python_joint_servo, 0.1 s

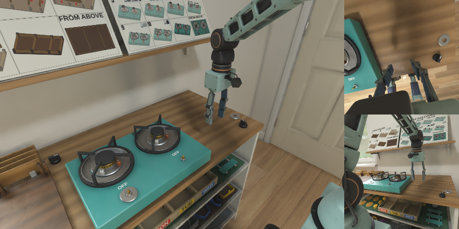R joints 9 20 -4 104 3 56 -15, 485 -101 883, 0 1 -100, 0 -100 -1, 60. Torso joints 231. Base. Camera 101 426 1291, 66 -53 -53, -64 -77 -2
arm.servo_j([0.163, 0.356, -0.076, 1.811, 0.044, 0.978, -0.259])
arm.gripper.move(0.060)
torso.move(0.231)
base.move(0.000, 0.000, 0.000)

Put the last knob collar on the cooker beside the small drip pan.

arm.servo_j([0.248, 0.427, -0.095, 1.757, 0.054, 0.957, -0.365])
